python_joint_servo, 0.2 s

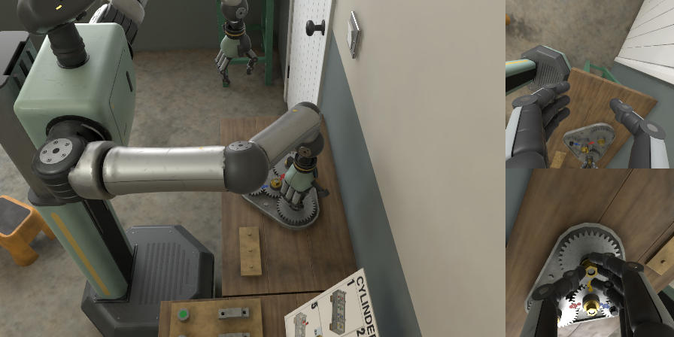R joints 98 11 -115 78 -72 14 -63, 571 -71 61, -5 -4 -100, -77 -63 6, 15, tips 0 -14 144, 23 8 144, 0 18 147, -23 7 144. L joints 135 66 -127 129 -83 16 -13, 401 339 192, 0 0 -100, 95 31 0, 60, tips 0 40 145, 23 -38 147, 0 -38 147, -23 -38 147. Torso joints 709. Base. Camera 432 -778 1093, 1 62 -78, 100 -2 -1
right.servo_j([1.718, 0.192, -2.002, 1.359, -1.261, 0.251, -1.094])
right.gripper.move(0.015)
right.move_thumb(0.000, -0.014, 0.144)
right.move_index(0.023, 0.008, 0.144)
right.move_middle(0.000, 0.018, 0.147)
right.move_ring(-0.023, 0.007, 0.144)
left.servo_j([2.347, 1.156, -2.211, 2.259, -1.454, 0.276, -0.232])
left.gripper.move(0.060)
left.move_thumb(0.000, 0.040, 0.145)
left.move_index(0.023, -0.038, 0.147)
left.move_middle(0.000, -0.038, 0.147)
left.move_ring(-0.023, -0.038, 0.147)
torso.move(0.709)
base.move(0.000, 0.000, 0.000)

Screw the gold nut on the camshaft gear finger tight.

right.servo_j([1.702, 0.212, -1.979, 1.358, -1.263, 0.248, -0.682])
right.gripper.move(0.000)
right.move_thumb(0.000, -0.005, 0.141)
right.move_middle(0.000, 0.005, 0.143)
right.move_ring(-0.023, 0.008, 0.145)
left.servo_j([2.344, 1.156, -2.214, 2.260, -1.451, 0.272, -0.231])
left.gripper.move(0.059)
left.move_index(0.023, -0.038, 0.146)
left.move_middle(0.000, -0.037, 0.147)
torso.move(0.711)
